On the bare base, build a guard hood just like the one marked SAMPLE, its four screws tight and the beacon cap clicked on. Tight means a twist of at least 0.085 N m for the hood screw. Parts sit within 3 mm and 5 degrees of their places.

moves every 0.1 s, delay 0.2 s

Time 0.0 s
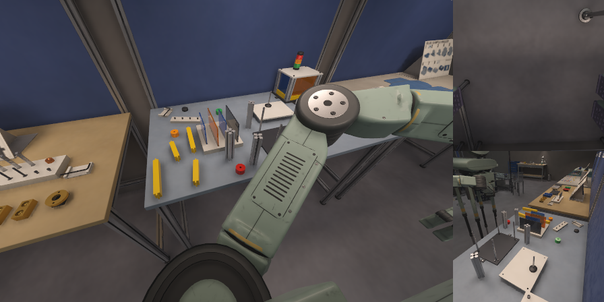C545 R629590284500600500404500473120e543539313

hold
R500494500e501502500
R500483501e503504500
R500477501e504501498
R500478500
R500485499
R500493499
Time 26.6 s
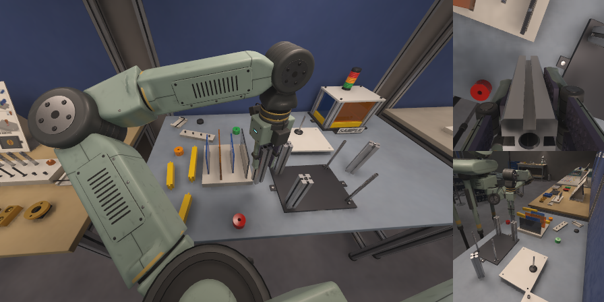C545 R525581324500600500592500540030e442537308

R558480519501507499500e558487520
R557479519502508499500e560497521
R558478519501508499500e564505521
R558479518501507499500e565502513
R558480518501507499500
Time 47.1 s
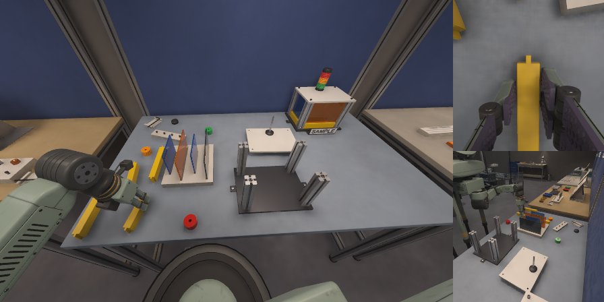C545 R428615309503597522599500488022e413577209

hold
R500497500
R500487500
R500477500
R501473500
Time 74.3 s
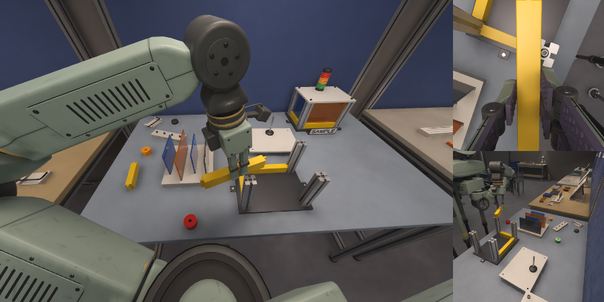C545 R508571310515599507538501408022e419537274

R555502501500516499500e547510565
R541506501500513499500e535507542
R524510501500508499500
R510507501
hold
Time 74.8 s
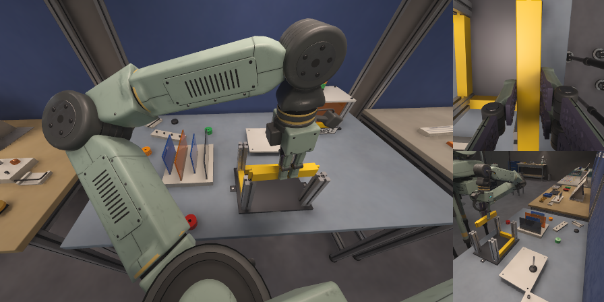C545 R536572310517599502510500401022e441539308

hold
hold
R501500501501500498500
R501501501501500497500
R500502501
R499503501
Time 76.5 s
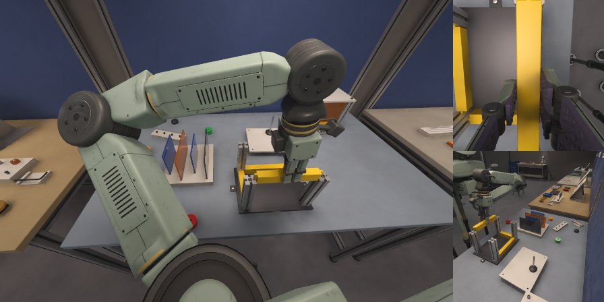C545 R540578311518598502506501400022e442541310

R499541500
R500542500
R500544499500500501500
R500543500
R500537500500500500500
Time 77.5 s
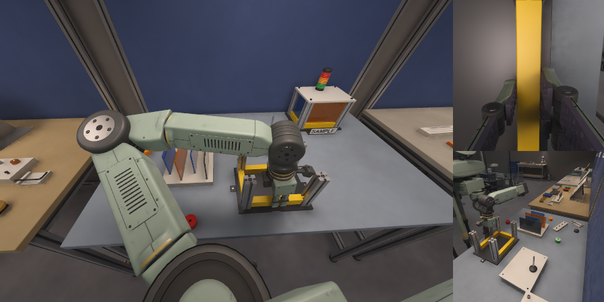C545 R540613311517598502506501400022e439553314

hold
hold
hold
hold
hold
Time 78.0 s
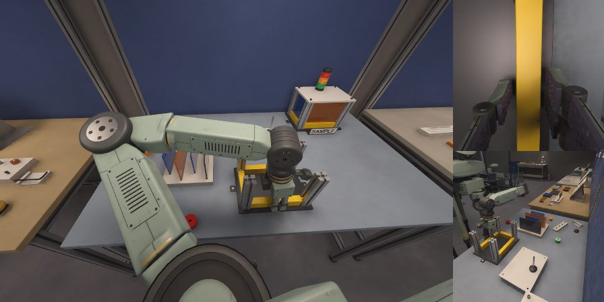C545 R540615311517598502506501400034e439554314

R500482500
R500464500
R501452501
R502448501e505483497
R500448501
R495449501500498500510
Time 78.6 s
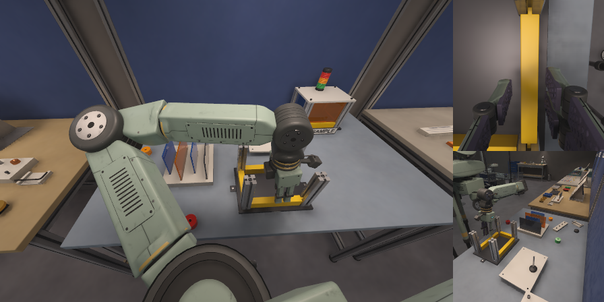C545 R540599311518598502506501400034e439549312

R478457505500492500500
R460466510499486500500
R446475514499481500500
R440480517500478500500
R438483517500478500500
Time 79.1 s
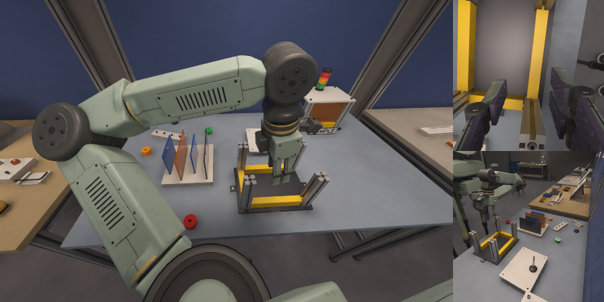C545 R529577314518598504520501402044e434543305

R438484516500478500500
R438483516500477500500
R440483515500478501500e482494450
R438485515500477501500e485491447
R437490514500477500500e488499455
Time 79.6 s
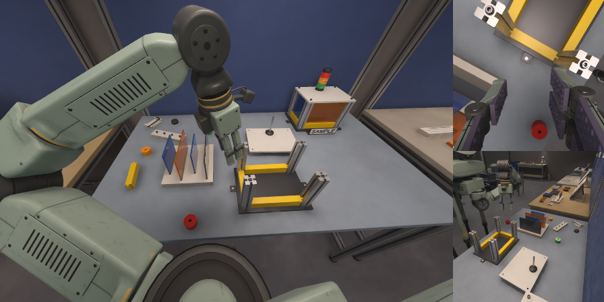C545 R497568323516598512557500418044e416548281

R436499515500477500500e492496453
R439508516501478501500e495496456
R441517516501478501500e495504466
R440525516501478501500
R441530517501478501500
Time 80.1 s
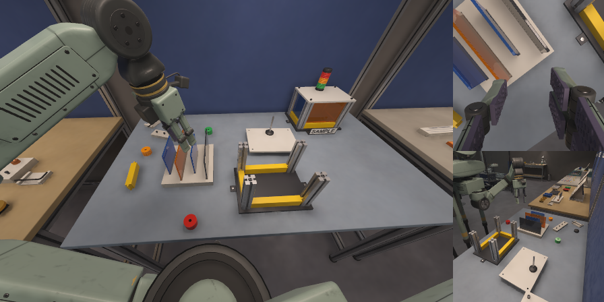C545 R465567331511598517585500447044e411546256

R444531516501479500500
R444533516501480500500
R444533515501480501500
R444533515501479501500
R444533514501479501500
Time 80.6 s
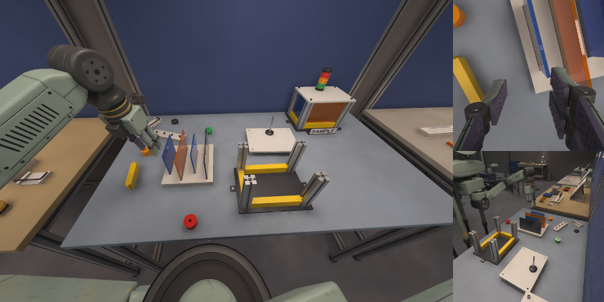C545 R435583339504598521598499482044e408554246

R446532513501480501500
R448534513501480501500
R464534509501486501500
R481533504501493501500
R492522501
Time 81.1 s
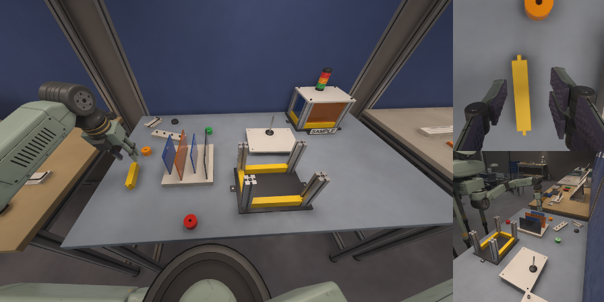C545 R409598346497598522599500516044e406561245

R498508500500499501500
hold
hold
R504507498
R507514495
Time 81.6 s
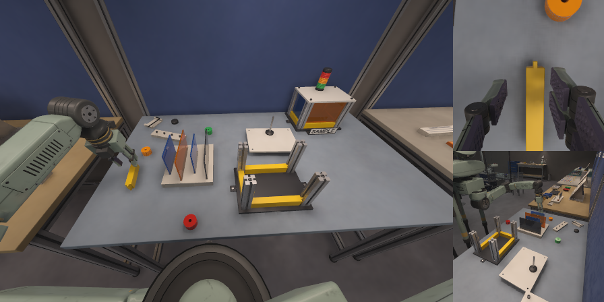C545 R403607347495597522598500522044e405565245

R506518495
R502516497
R501511499
R500505500
R500501501
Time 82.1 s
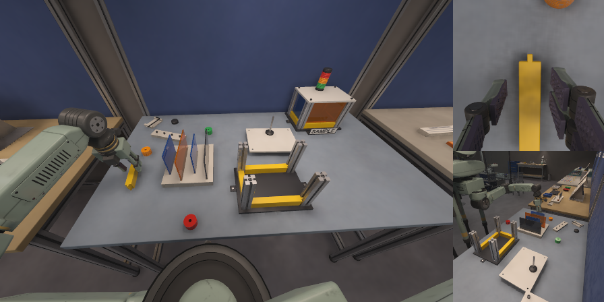C545 R406615345494597522597501522044e405568242

R500501501500500499468
hold
hold
hold
hold
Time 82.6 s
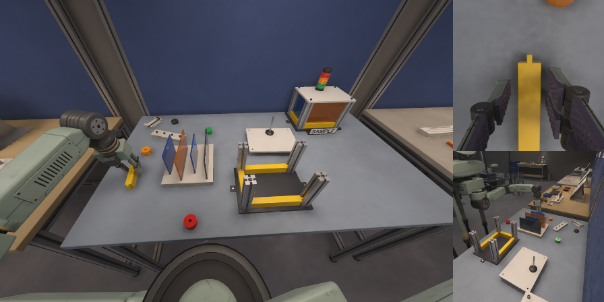C545 R406616345495598522597500522033e405569242

hold
hold
hold
R500497500
R500488500
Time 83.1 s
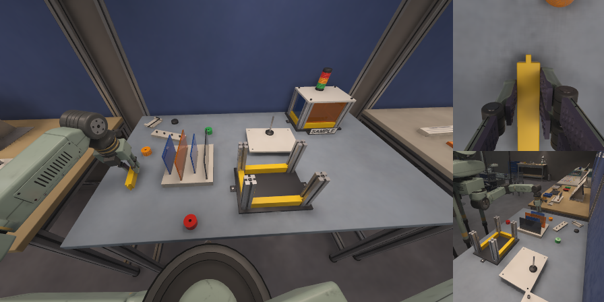C545 R406615345495598522597500522022e405569242

R500477500
R501473500
R501476500
R501486500
hold
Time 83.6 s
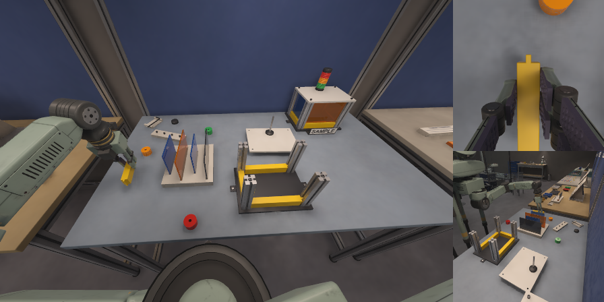C545 R406606345495597522597500522022e405565243

hold
hold
R513487500
R528475499500501500500
R540466497e503483506
R546462496500501500500
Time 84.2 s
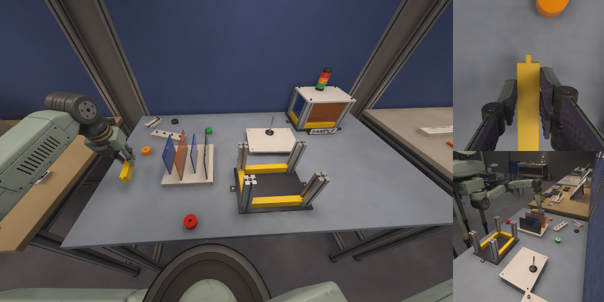C545 R408602345496597522597499522022e406562244

R548459496500502500500
R548460496
R549463496499502499500
R552466497
R554472498499502500500
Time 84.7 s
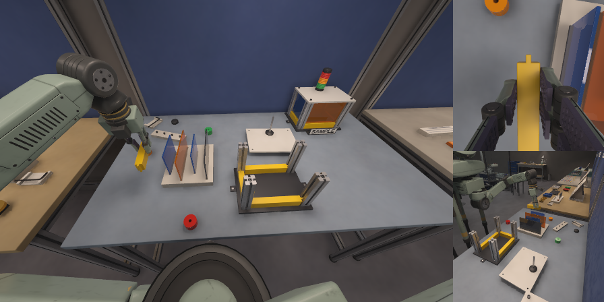C545 R429585344495597523598501520022e409551247

R556479498500502500500
R559487497500502499500
R560494495500502499500e507495531
R560498495500502499500e508498536
R561501497500502499500e512497542
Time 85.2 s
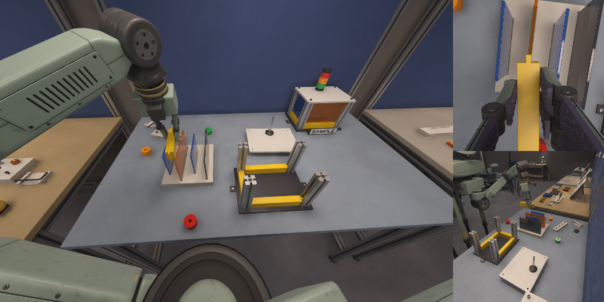C545 R457570342495597522599501517022e415537257

R562500497499502500500e517494545
R561500496499502500500e521496548
R563500497500502499500e526496550
R563500498500502499500e530500554
R561500499500502499500e536496550
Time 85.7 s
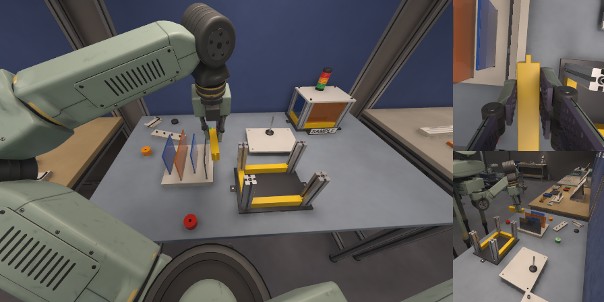C545 R493569340496598522599501513022e422535279

R561501499500502499500e541499550
R562501497500502500500e545496544
R562501496500502500500e550501544
R561500496501502499500e551499536
R559500497501502499500e552501531
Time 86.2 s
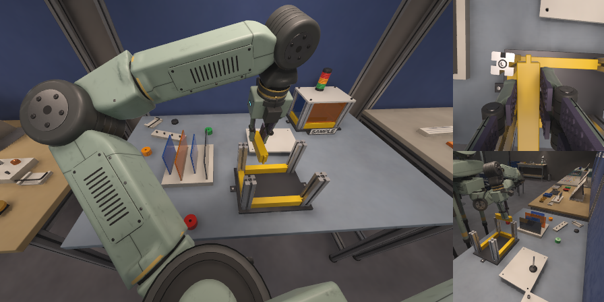C545 R526570339497598522600501510022e442533306

R558500496500502499500e555503528
R556502496500502499500e553501521
R542508497
R524511498
R510507500500501499500
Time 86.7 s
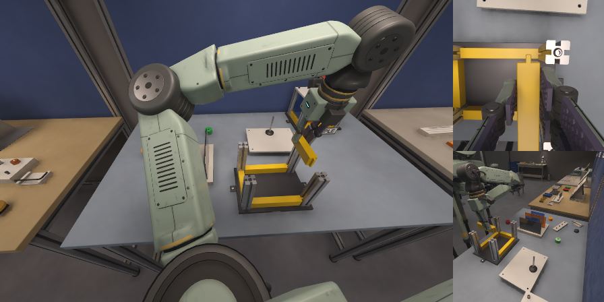C545 R558570336498598522600501507022e472533322

hold
hold
R499500500
hold
hold
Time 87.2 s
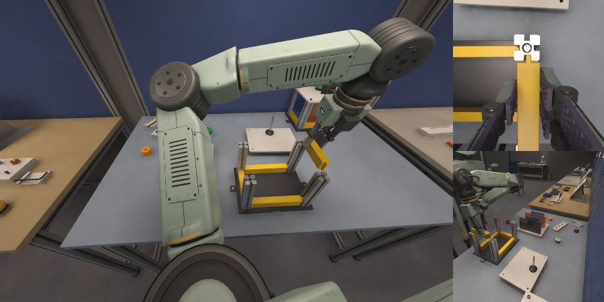C545 R564573336498598522600500506022e477533324

R499501500502500501500
R499503499504500501500
R500505499
R500505499
R500504499500500500500
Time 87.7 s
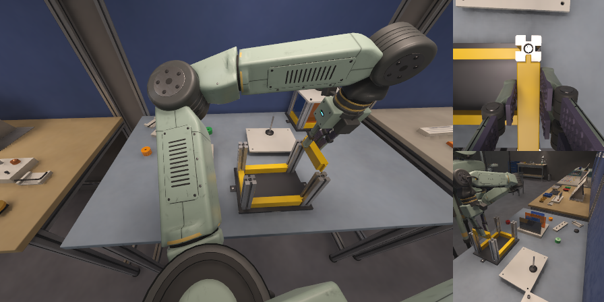C545 R564574336498597525600501506022e477533323

R500502498
R500503499498500500500
R500504501496500500500
hold
R500501500498500500500
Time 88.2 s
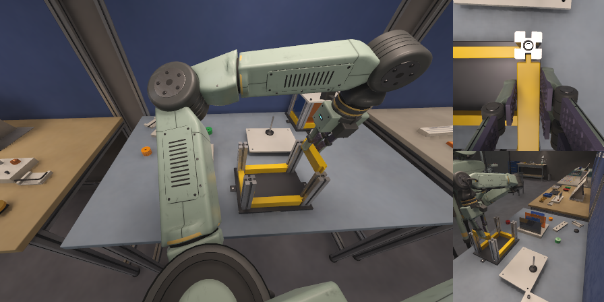C545 R564577336498597524600501506022e477533324

hold
R500500500
R500502500
R500515500
R501530499
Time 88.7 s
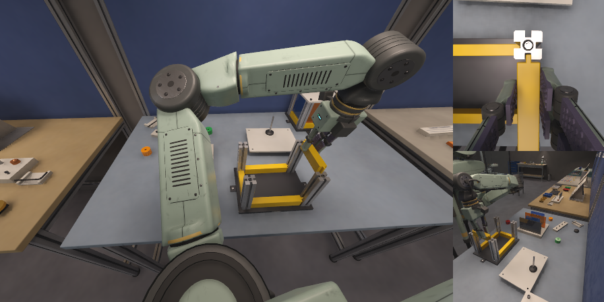C545 R564577336498598522600501506022e477535324

R501540500
R500543500e497520509
R499544500500500499500e496521509
R499544500e497520508
R499536500e498516506
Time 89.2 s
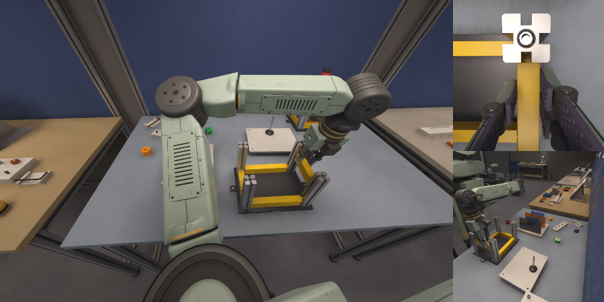C545 R564596336498598522600501506022e476541327

R500530499
R500522499
R500516500500500500515
R500508500500500500512
hold
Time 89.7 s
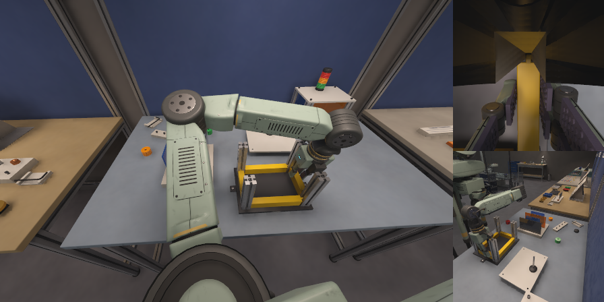C545 R564612336498598522600501506022e475549331

R500500500
hold
hold
R500484501
R500467501
R499456500
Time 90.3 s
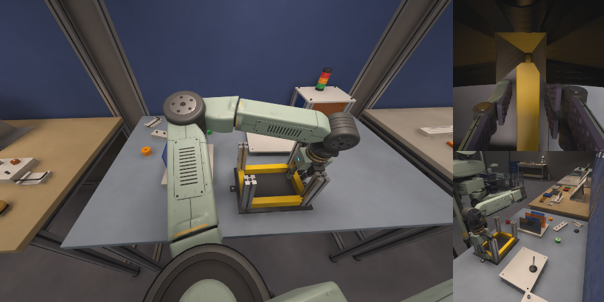C545 R564614336498598522600501506034e475550331

R500455500
R500452500
R498453501500500500494e501483492
R485458505e489489491
R469466509e475494489
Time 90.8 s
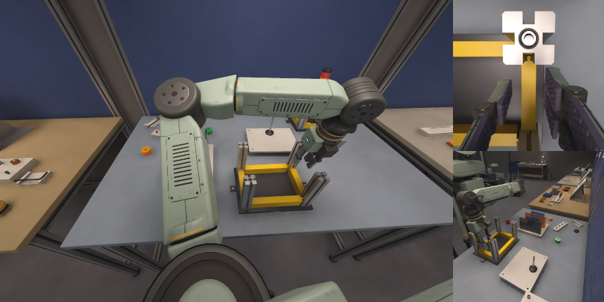C545 R564595336498598522600500506034e475540327

R455478513499500500500e462501488
R448486516498500500500e456507486
R444491516e455511484
R443491515499500501500e456512481
R444492515499500501500e460512480
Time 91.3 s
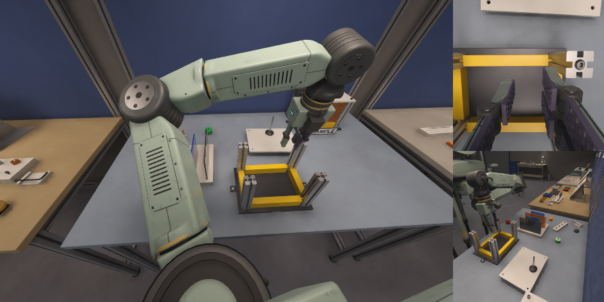C545 R547576341499598521600500506028e460539321

R443494515498499501500e461511477
R443498516e462502469
R442502516498500501500e464504468
R442505515e466501464
R443509515499500500500e470503466
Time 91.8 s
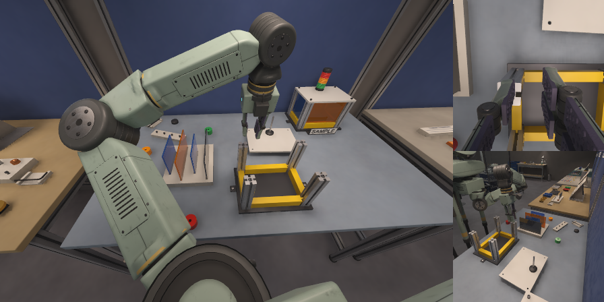C545 R519572348499598518600500506028e437544308

R442510515499499500500
R444511515e479507472
R444511515498500500500e483501471
R447510513
R460514510
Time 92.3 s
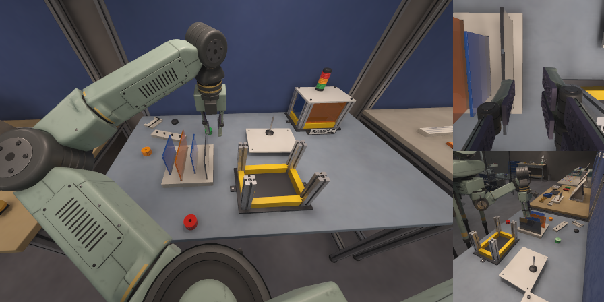C545 R485577357499599516600500506028e422548291

R475518508
R489513504500500501500
hold
hold
hold
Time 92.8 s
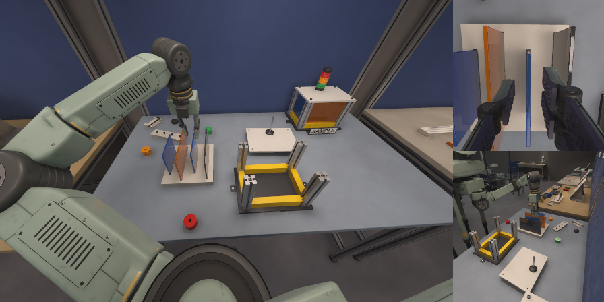C545 R467584362500599514600500506028e416552284

R502515500
R502530500
R501534500
R500528500
R500516500
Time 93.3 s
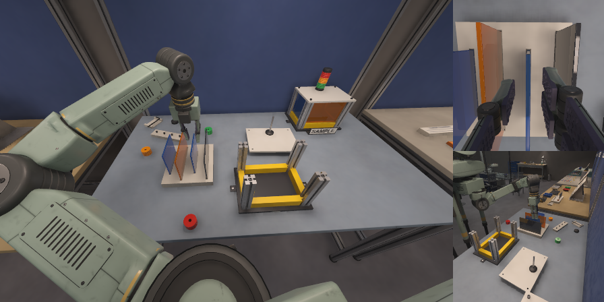C545 R467590362499599514600500506028e415554284

R500505500
hold
R500500500500500500472
hold
hold
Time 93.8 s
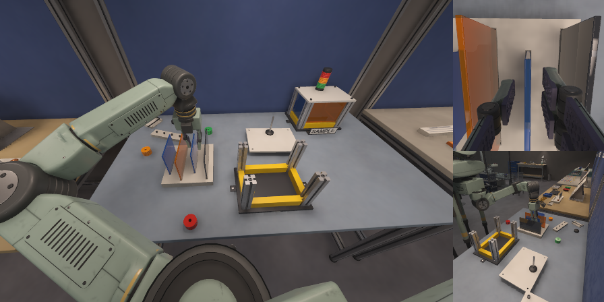C545 R467598362499599514600500506028e414558283

hold
hold
hold
hold
hold
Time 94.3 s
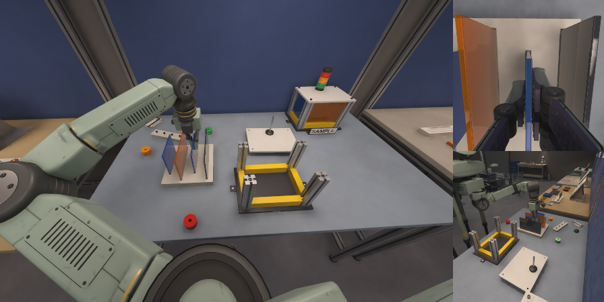C545 R467598362499599514600500506005e414558283

R499498500
R499490500
R499480500
R500474500
R501474500
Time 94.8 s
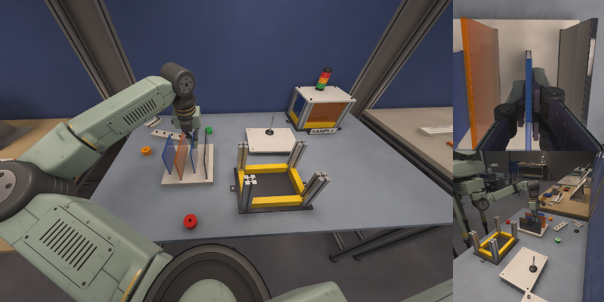C545 R467596362499599514600500506005e414557283

R501484500
hold
R500500500
hold
R500497500
R500483500
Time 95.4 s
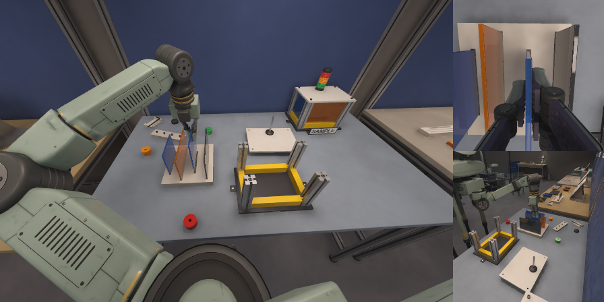C545 R467587362499599514600500506005e416552284

R502467499
R510455494e510479505
R518452488
R529462480
R539473473
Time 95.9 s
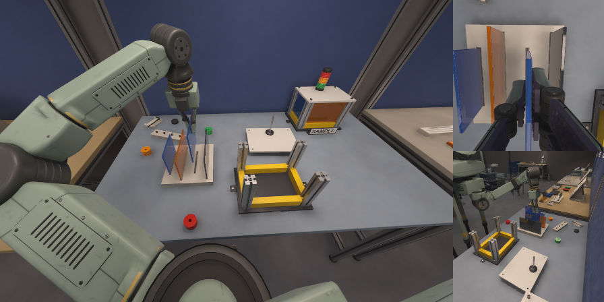C545 R469575361499599514600500506005e419547285

R546482471
R548486472499500499500
R549489472
R549489472
R547489473e520483512
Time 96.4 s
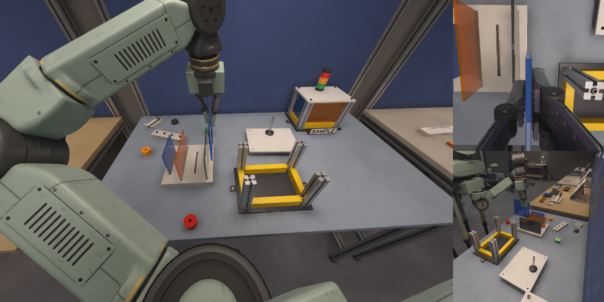C545 R489561348499599514600500506005e426535286

R543490475e520494521
R531499482499500499500e514501520
R519507490e507502511
R507507496e502501504
R502502499
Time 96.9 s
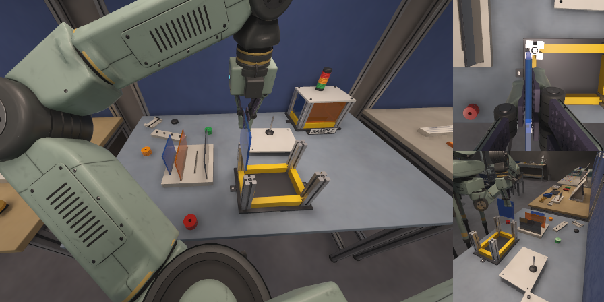C545 R512556334499599514600500506005e435528294

hold
hold
R499502499503500501500
R498503498506500501500
R498504497
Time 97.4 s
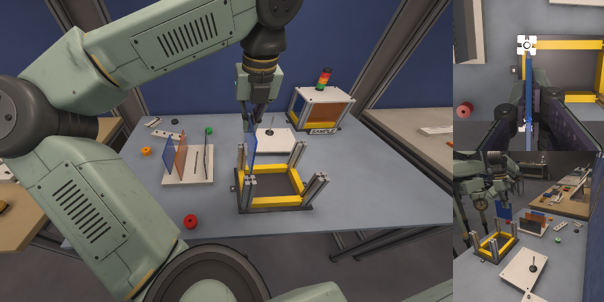C545 R514558334500599514600499506005e435529295

R499504498502500500500
R500503499
R500502498
R500503500497500500500
R499504502495500500500
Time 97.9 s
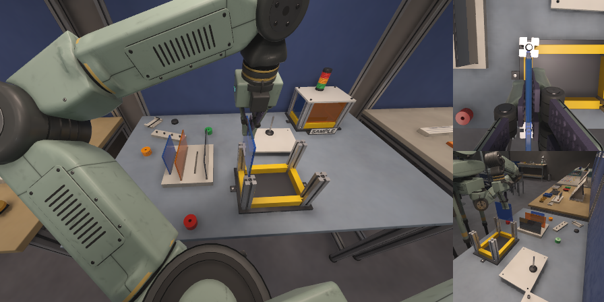C545 R514560332499598520600500506005e434529293

R500504503
hold
hold
R500499500
R500502500
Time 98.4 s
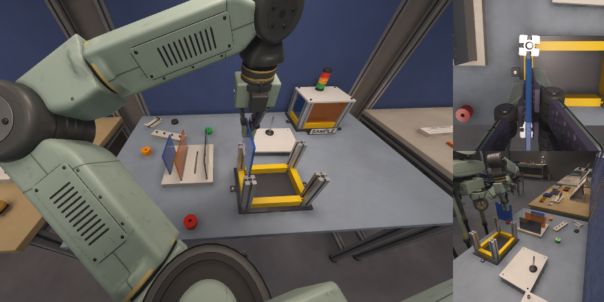C545 R514562333499599515600500506005e434530294

R500516500
R501532501
R501542502
R500544502
R500541501e492519506
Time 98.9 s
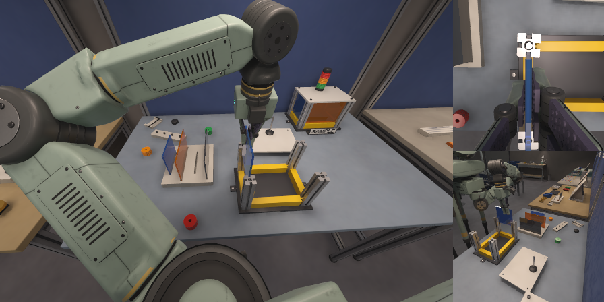C545 R514568333499599515600500506005e433532294

R500535501e494516505
R500527500
R499518500500500500514
R499509500
hold
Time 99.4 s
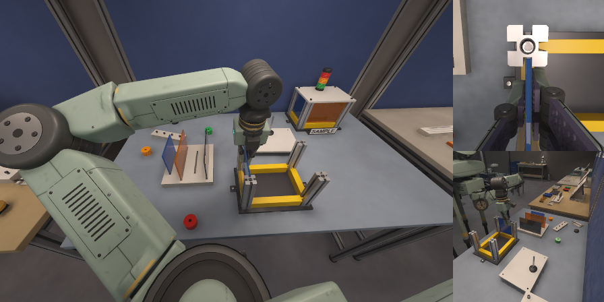C545 R514589333499599515600500506005e430540297

hold
hold
hold
R500483500
R498467501500500500508
R489464510
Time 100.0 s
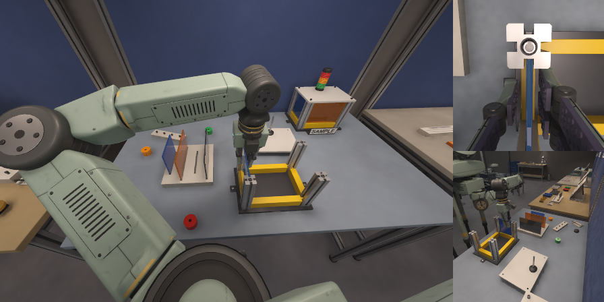C545 R514591333499599515600500506020e429540297

R478471522
R467484534
R461495542499500500500e490515499
R458502546e491517501
R458506545e493516502
